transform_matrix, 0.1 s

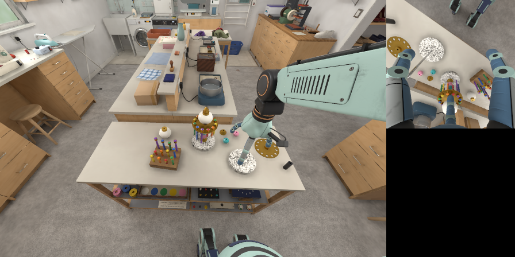R 346 4 315, 0 0 -100, 0 100 0, 142, tips 0 -82 147, 71 41 147, -71 41 147. Base. Camera 51 210 742, 66 0 -75, 0 -100 0
matrix: -1.000 0.000 0.000 0.346 0.000 1.000 0.000 0.004 0.000 0.000 -1.000 0.315; gripper: 0.142; thumb: 0.000 -0.082 0.147; index: 0.071 0.041 0.147; middle: -0.071 0.041 0.147
base: 0.000 0.000 0.000

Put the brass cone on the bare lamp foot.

base: 0.009 0.033 0.000
